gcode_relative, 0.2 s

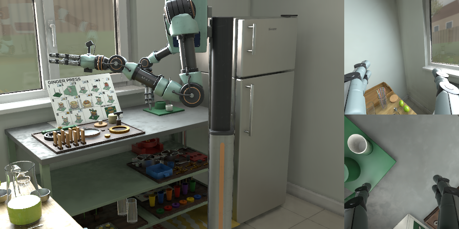R 281 -590 108, -10 8 -99, 8 99 7, 126, tips 0 -75 146, 12 74 146, -12 74 146. L 548 250 467, 100 -2 8, -1 -98 -18, 126, tips 0 75 145, 12 -74 147, -12 -74 147. Base. Camera 24 1784 650, 5 -96 -26, -100 -5 -1

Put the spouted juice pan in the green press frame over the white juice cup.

T1 G91 G1 X36.3 Y42.4 Z4.8 A-0.8 B-0.1 C-8.5 S126.1
